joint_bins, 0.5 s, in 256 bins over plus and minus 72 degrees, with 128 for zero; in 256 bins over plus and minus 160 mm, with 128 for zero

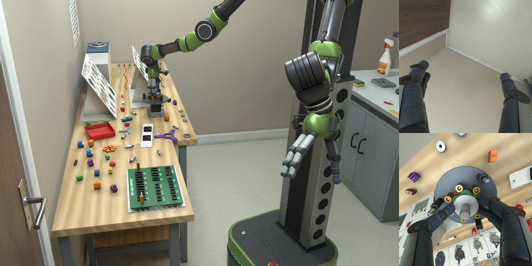R joints 44 35 37 -43 -74 -80, 436 -661 932, -2 -1 -100, 65 76 -2, 42, tips 0 -28 145, 12 31 146, -12 31 146. L joints 41 37 76 -30 -114 -46, 532 686 1184, 33 34 -88, -94 6 -33, 126, tips 0 75 145, 12 -74 147, -12 -74 147. Torso joints 843. Base. Camera 1101 1258 1654, -40 -81 -43, -90 44 1

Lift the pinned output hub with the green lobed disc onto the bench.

128 129 126 128 128 129 84 128 130 128 128 128 128 128 128 128 128 128 128 128 128 128 255 128 128 128 128 128 128 128 128 128 128 128 128 128
